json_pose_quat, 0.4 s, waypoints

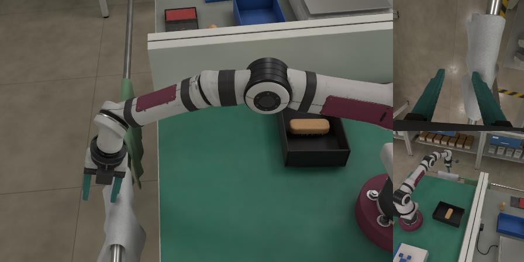R 625 -110 22, 31 0 -95, -95 0 -31, 48. Camera 417 420 782, -2 -68 -74, -100 8 -5
{"arm": {"position": [0.625, -0.110, 0.022], "rotation": [0.111, -0.697, 0.700, -0.112], "gripper": 0.048}}

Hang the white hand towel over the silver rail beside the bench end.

{"arm": {"position": [0.599, -0.110, 0.075], "rotation": [0.107, -0.698, 0.700, -0.107], "gripper": 0.063}}
